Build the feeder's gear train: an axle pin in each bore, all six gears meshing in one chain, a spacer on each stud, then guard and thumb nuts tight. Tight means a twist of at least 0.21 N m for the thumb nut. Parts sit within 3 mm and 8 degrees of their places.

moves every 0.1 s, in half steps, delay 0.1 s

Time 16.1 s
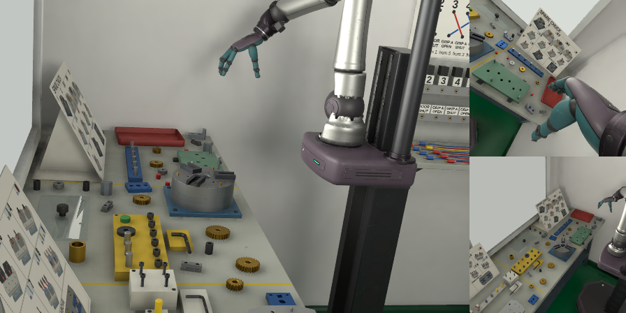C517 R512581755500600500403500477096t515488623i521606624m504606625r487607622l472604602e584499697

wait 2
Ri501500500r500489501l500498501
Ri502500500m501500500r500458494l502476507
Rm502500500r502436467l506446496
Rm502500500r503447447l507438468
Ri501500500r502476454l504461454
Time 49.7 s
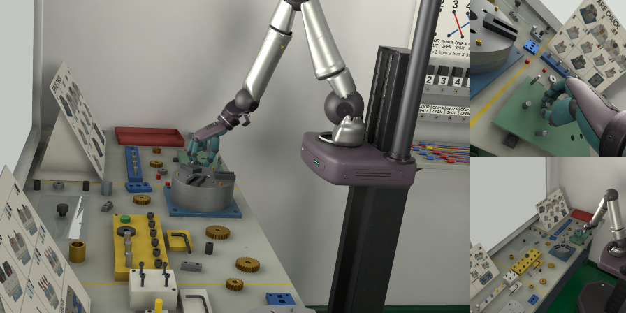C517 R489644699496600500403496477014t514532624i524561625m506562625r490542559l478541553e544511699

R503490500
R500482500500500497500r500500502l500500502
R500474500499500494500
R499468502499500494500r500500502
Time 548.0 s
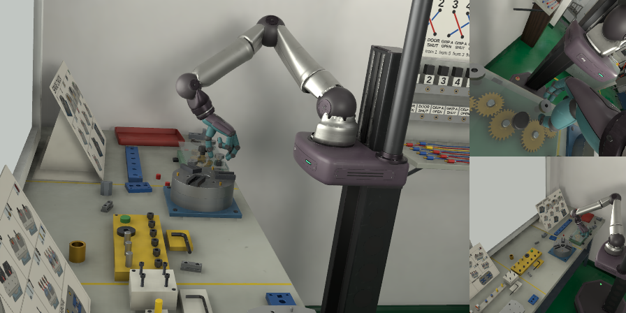C517 R501637704501600500600499509035t515522624i524572625m506572625r491540566l479539559e532544748

Rt500505499i500498500m500498499r500500499
Rt500502501i500497501m500497501r500500501
Rt500504500
Rt500498501i500496501m500497501
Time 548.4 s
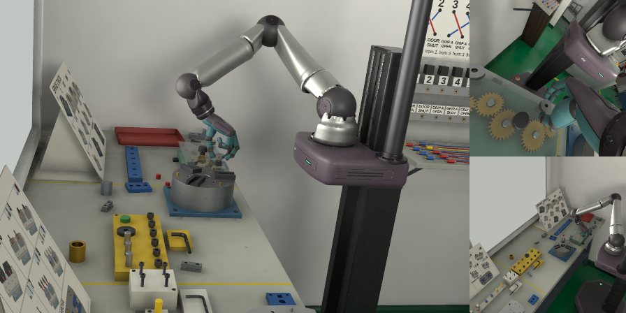C517 R501637704501600500600499509029t515526624i524570625m506569625r490540566l479539559e532544748

Ri500494500m500495500
Ri500493500m500495500
Ri500493500m500495500
Rt500504499i500497499m500499499
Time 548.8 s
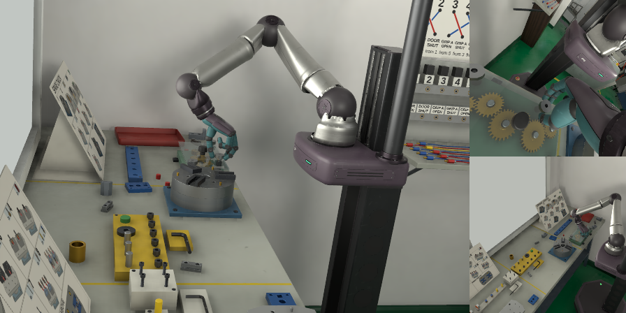C517 R502637704501600500600499509025t515524625i524564627m506564626r490540566l479539559e532544748

Rt501511498i499494498m500496498r500500498l500501499
Rt501518495i498491496m500493496r500500497l500500497
Rt502520494i498488496m500491496
Rr500500497l501500497
Rt501516496i499489497m500492497r500500497l501501497
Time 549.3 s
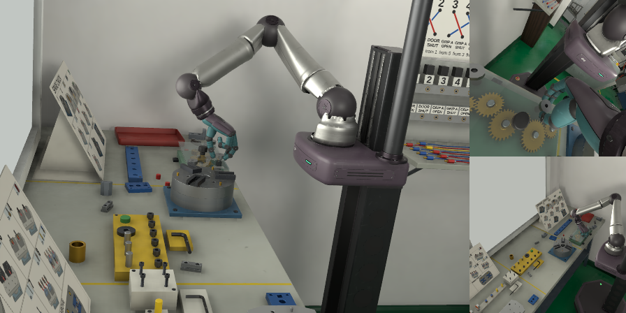C517 R501637704501600500600499509022t515527624i524564626m506564625r490540564l479539557e532544748

Rt501513497i499490497m500493498
Rr500500497l500500498
Rl500500498
Rt501514496i498490497r500501497l500500498
Rt502516496i498489497m499492497r500501497l500501498
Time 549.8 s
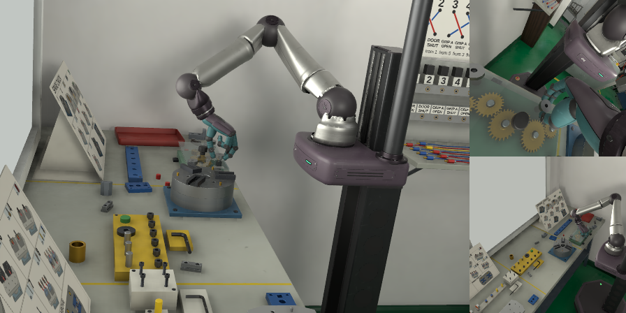C517 R501637704501600500600499509022t515527624i525564626m507564625r490540560l479540554e532544748

Rt502518494m499491496
Rt502519494i498488496m499490496r500501498l500501499
R500498500500506500500t502516496i498489497m500492497l500501499
R500498500500514500500t502513497i498491497m500493498r500501499
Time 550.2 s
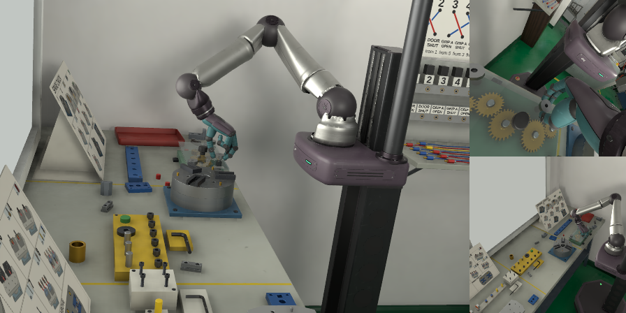C517 R501637704501600500600499508021t515527624i525564626m506564625r490541557l478541551e532544748

R500498500500530500500t502514496i498490497m500493497r499501499
R500498500500544500500t502516496i498489497m499491497r499502499
R502498501502562501500t502518495i498488496m499490496
R502498501502576501500t502519494
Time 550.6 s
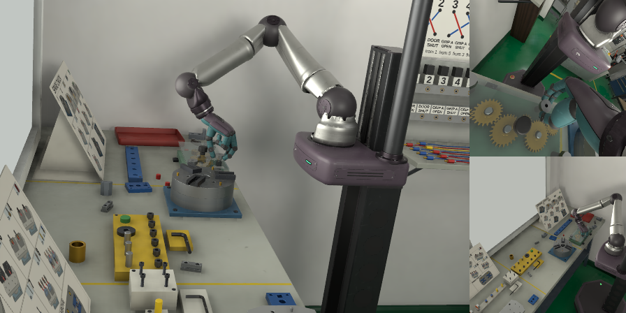C517 R501637704501600500599499487021t515527624i525564626m506564625r490543556l478542551e534544750

R502498501502588501500
R500498500500594500500t503519494e557490534
R500498500500596500500
R500498500499598502500
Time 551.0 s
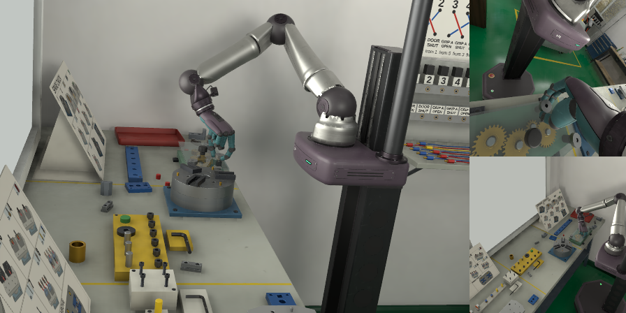C517 R501637704501600500585500447021t515527624i525563626m506564625r489543556l478542551e540542753

R502498501500598500500
R502498501500598500500
R502498501500596500500
R502498501500596503500
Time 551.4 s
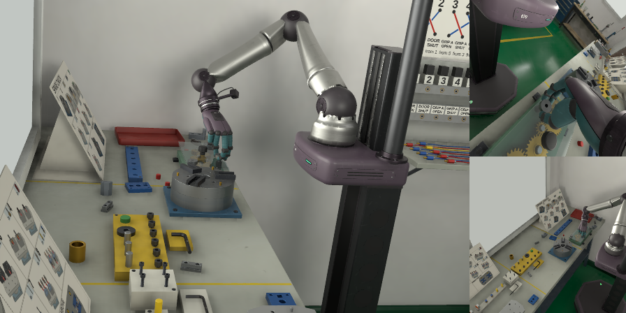C517 R501637704501600500539500408021t515527624i525563626m506564625r489543556l478542551e554537758

R502496501500596503500
R502496501502596501500
R503496500500596500500
R503498500500598500500
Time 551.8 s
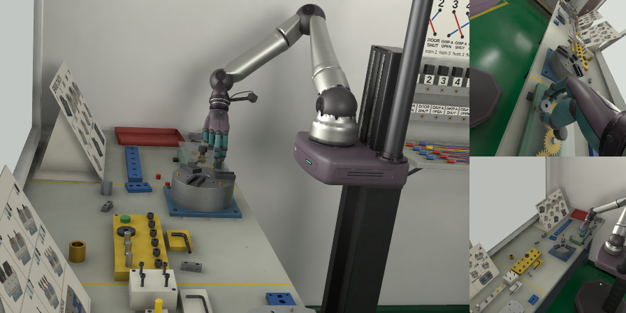C517 R501637704501600500487501401021t515527624i525563626m506564625r489543556l478542551e565530756

R503498500499598502500
R504498501502596501500
R504498501502596501500
R503498500502596501500
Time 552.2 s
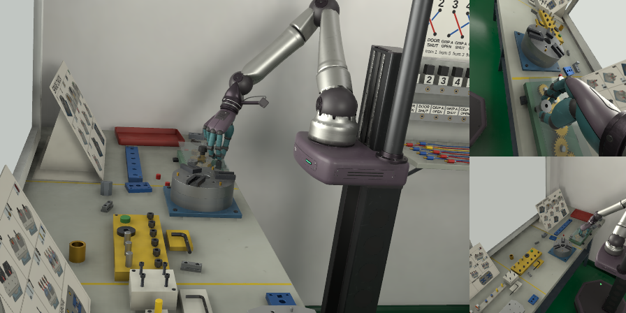C517 R502637704501600500437501422021t515527624i525563626m506564625r489543556l478542551e573522750

R503498500502596501500
R503498500502596501500
R503498500500596500500
R503498500500596500500
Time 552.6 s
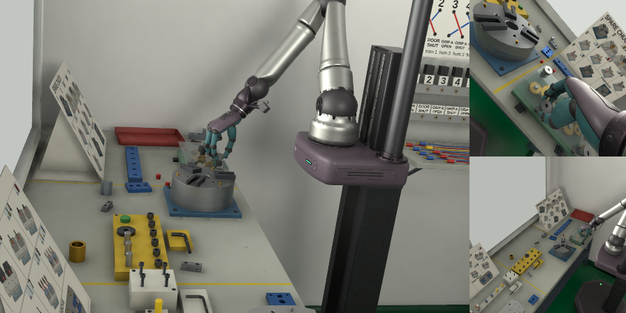C517 R502637704501600500406501465021t515527624i525563625m505564625r489543556l478542551e573514739

R503498500502596501500
R503496500503596500500e448460397
R503496500503596500500e447472407
R503496500503596500500
